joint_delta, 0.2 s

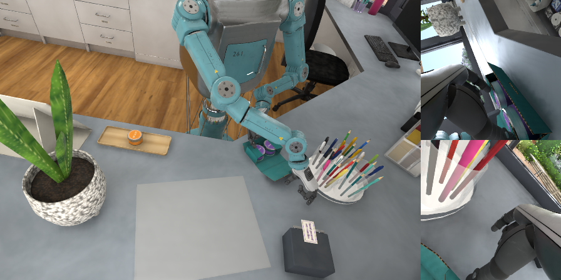R joints 70 2 -73 41 39 -49 36, 659 -40 27, -4 -1 -100, 98 20 -4, 59, tips 15 -4 124, 15 97 125, 6 43 74. L joints 26 24 -74 113 -28 -46 -13, 414 -28 49, 87 4 -49, -5 100 0, 55, tips 15 1 124, 15 -95 125, 6 -44 74. Torso joints 284. Base. Camera 851 -627 773, -54 40 -74, 48 87 12

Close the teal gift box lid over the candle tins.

R499497500490500508498501t500500500i499501500m500500499 L497501501489502506508497t516498500i503501500m500500500 B500500500
